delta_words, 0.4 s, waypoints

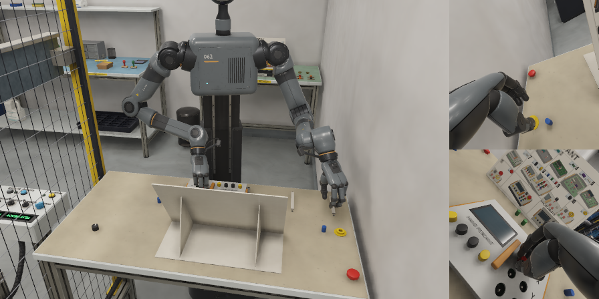R -88 812 1249, 0 100 0, 8 0 -100, 6, tips 17 34 123, 24 55 124, 6 58 124, -13 40 59. L 364 724 1030, 0 100 0, -34 0 94, 35, tips 17 -21 123, 26 -72 125, 6 -72 125, -13 -40 66. Camera 863, 0 45 89, 100 0 0

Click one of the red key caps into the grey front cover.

R right 1 down 7 near 1 tipaway 0 close 6t503525489i499488495m500488494r500502498 L right 0 close 1t500500500i500500500m500501500r500500500
